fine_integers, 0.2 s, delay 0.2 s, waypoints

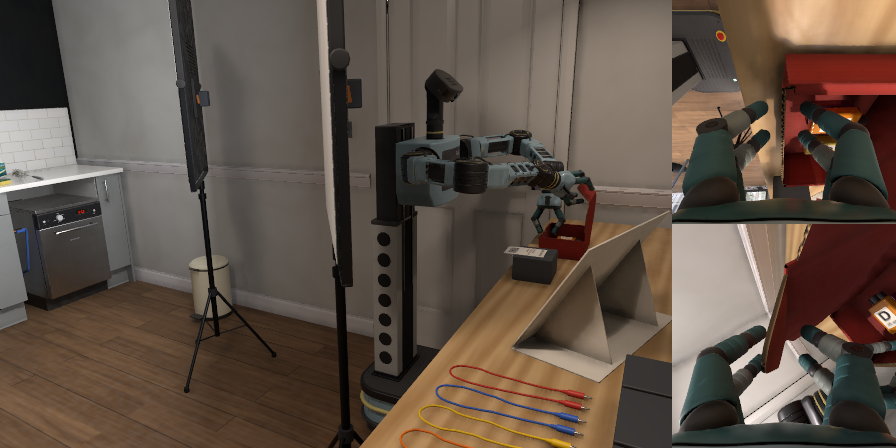R 551 49 1037, 57 73 -37, -54 1 -84, 35, tips 18 -26 131, 19 25 131, -19 25 131, -19 -27 131. L 440 129 872, 4 -26 -97, 100 -1 4, 32, tips 18 24 131, 19 -24 131, -19 -24 131, -19 25 131. Base. Camera 710 -1806 1392, -50 83 -25, 86 51 -4
55140,4927,103742,-16563,10266,-1450,3467,1834,-2576,13084,1857,2511,13101,-1857,2490,13084,-1857,-2744,13059,44013,12930,87174,20805,20509,-2317,3215,1849,2420,13092,1857,-2415,13097,-1857,-2387,13125,-1857,2450,13079,0,0,0

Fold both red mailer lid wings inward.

53927,3048,104742,-16541,10207,-1501,3477,1833,-2554,13083,1857,2542,13096,-1857,2597,13060,-1857,-2508,13070,43758,13360,89174,20748,20589,-2403,3284,1848,2494,13075,1857,-2458,13088,-1857,-2413,13125,-1857,2509,13046,17,8,0
